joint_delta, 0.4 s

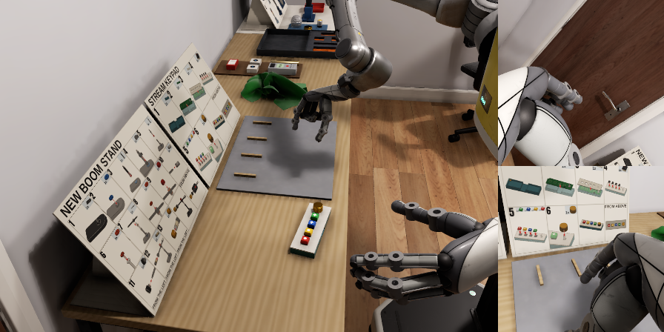R joints 88 57 -94 134 -137 89 -24, 513 -160 161, 30 30 -91, 71 -70 0, 42, tips 12 10 134, 16 91 135, 7 47 80, -11 43 71. L joints -12 42 58 136 -117 70 -88, 439 466 388, 84 -51 -20, -50 -86 10, 104, tips 9 10 133, 25 -112 135, 6 -113 135, -11 -113 131. Torso joints 693. Base. Camera 558 898 794, 9 -81 -58, -100 -8 -3

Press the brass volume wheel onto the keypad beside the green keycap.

done
